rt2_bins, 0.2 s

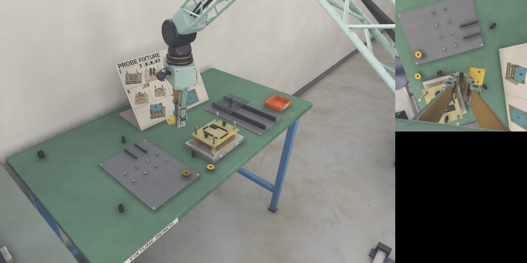R 952 -100 116, 2 1 -100, 92 -39 1, 10. Base. Camera 277 534 710, 55 -60 -57, -73 -68 1

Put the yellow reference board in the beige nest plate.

0 125 125 132 128 128 174 255 128 128 128
